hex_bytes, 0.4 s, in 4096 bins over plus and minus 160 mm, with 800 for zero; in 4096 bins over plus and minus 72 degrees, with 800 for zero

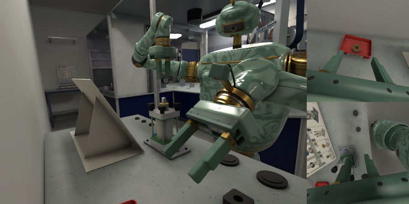R 43 18 703, -1 100 -1, 81 1 59, 32. L 41 147 251, -74 58 -34, -41 1 91, 70. Base. Camera 1125, -1 18 98, 100 5 0

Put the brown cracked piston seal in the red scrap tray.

800800800800800800B517E08066F68008008005C0800800800
